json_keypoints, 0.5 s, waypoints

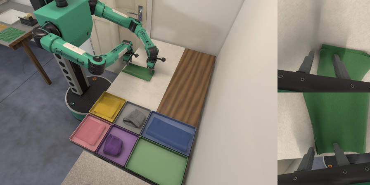R 477 136 31, 0 12 -99, 2 -99 -12, 46. L 687 151 27, 0 12 -99, 1 -99 -12, 46. Base. Camera 1026 -813 1013, -27 55 -79, 90 43 0
{"right": {"points": [477.2, 121.7, 149.9, 476.5, 168.6, 34.6, 477.6, 102.9, 26.9]}, "left": {"points": [687.2, 137.1, 146.0, 687.9, 118.5, 23.1, 686.9, 183.6, 30.7]}, "base": [0.0, 0.0, 0.000]}

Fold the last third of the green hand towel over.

{"right": {"points": [461.0, 115.0, 167.4, 470.3, 147.6, 47.6, 489.8, 84.4, 50.2]}, "left": {"points": [705.9, 170.3, 136.3, 705.9, 150.1, 13.5, 705.0, 215.3, 20.3]}, "base": [0.0, 0.0, 0.001]}
